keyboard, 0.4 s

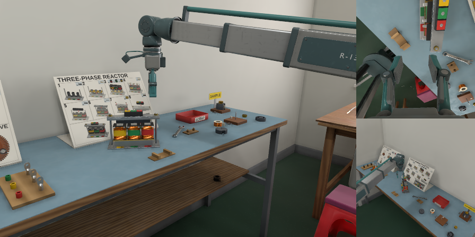R -92 158 955, 0 100 0, -15 0 99, 48. Base. Camera 384, 0 26 97, 100 -1 0

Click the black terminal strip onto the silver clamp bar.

-
